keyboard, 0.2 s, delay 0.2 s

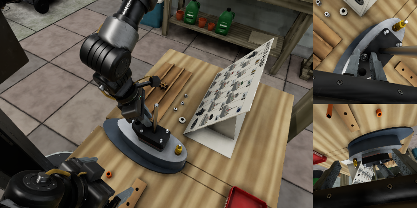R -87 477 160, 35 81 47, -80 0 60, 110. L 0 524 361, 44 90 0, 0 0 -100, 22. Base. Camera 1468, 4 77 63, 100 -5 0

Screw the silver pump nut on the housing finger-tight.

L> x22
